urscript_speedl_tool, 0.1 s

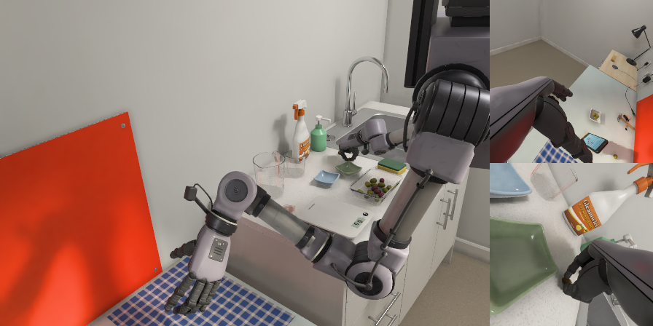R 382 832 1567, 14 92 37, -84 -9 54, 1, tips 14 33 124, 21 55 126, 5 43 68, -11 40 60, -27 38 55. L -184 583 626, -70 69 17, -8 -32 94, 96, tips 15 12 123, 26 -105 124, 5 -106 125, -16 -106 122, -40 -102 103. Base. Camera 851, -3 47 88, 100 7 0

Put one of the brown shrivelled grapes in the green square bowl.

speedl(in_tool([-0.026, 0.001, -0.168, -0.07, 0.02, -0.15]), a=5) # right
rq_move(254) # right
set_thumb([-0.007, -0.024, 0.001]) # right
set_index([-0.001, 0.022, 0.007]) # right
set_middle([0.000, 0.000, -0.020]) # right
set_ring([0.000, 0.010, -0.020]) # right
set_little([0.000, 0.010, -0.019]) # right
speedl(in_tool([0.000, 0.000, 0.000, 0.00, 0.00, 0.00]), a=5) # left
rq_move(0) # left
set_thumb([0.000, 0.000, 0.000]) # left
set_index([0.000, 0.000, 0.000]) # left
set_middle([0.000, 0.000, 0.000]) # left
set_ring([0.000, 0.000, 0.000]) # left
set_little([0.000, 0.000, 0.000]) # left
set_base([0.000, 0.000, 0.00])
